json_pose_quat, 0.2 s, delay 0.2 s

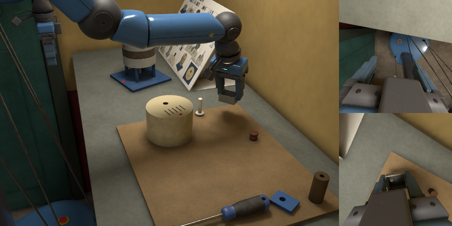R 667 -135 935, 22 19 -96, 66 -75 0, 49. L 161 211 977, 0 0 -100, 0 -100 0, 94. Base. Camera 246 -959 1406, 23 83 -51, 96 -28 -1
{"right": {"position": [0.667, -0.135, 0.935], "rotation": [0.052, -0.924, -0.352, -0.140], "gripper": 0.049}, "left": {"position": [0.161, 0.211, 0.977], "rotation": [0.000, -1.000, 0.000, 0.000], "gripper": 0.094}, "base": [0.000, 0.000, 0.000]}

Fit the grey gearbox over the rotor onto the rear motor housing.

{"right": {"position": [0.623, -0.039, 0.995], "rotation": [0.077, -0.862, -0.484, -0.127], "gripper": 0.041}}
